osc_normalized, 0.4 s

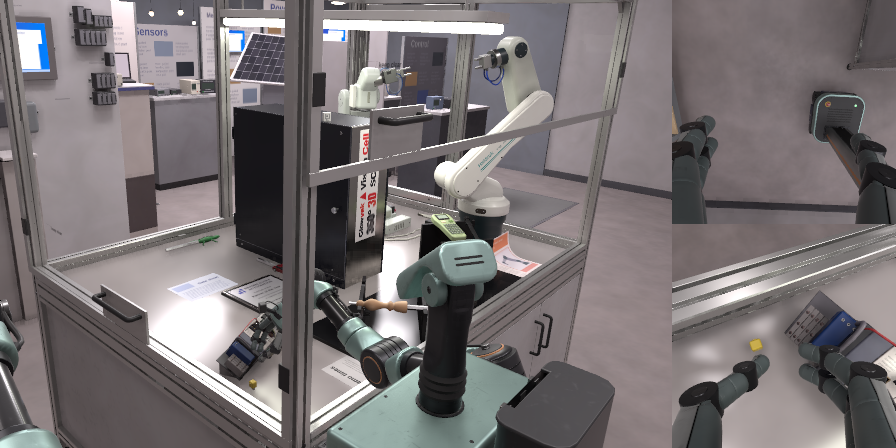R 730 -253 88, 30 44 -85, 91 -39 12, 28, tips 0 -23 146, 12 22 146, -12 22 146. L 324 498 381, 0 0 -100, 0 -100 0, 126, tips 0 75 145, 12 -74 147, -12 -74 147. Camera -284 634 896, 62 -72 -32, -75 -66 4

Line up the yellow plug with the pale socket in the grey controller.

[-0.126, 0.082, -0.106, 0.070, 0.145, 0.158, 0.56, 0.000, 0.000, 0.000, 0.000, 0.000, 0.000, 0.000, 0.000, 0.000, 0.000, 0.000, 0.000, 0.000, 0.000, 0.000, -1.00, 0.000, 0.000, 0.000, 0.000, 0.000, 0.000, 0.000, 0.000, 0.000]
